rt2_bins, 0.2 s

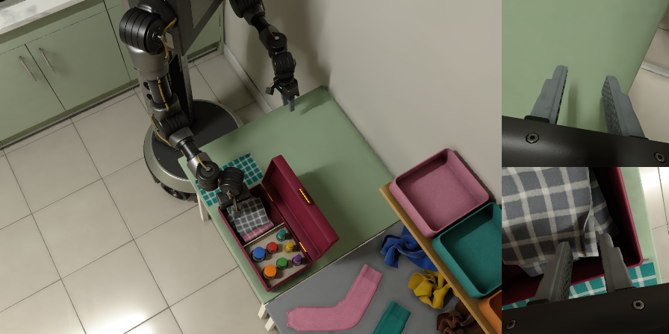R 445 -420 63, 8 -7 -99, -63 -78 0, 28. L 434 63 62, 31 -18 -93, -80 48 -36, 36. Base. Camera 714 -936 1753, -16 37 -91, 89 46 3

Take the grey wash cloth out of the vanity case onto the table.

0 128 129 118 128 128 128 191 128 128 128 128 128 128 171 128 128 128
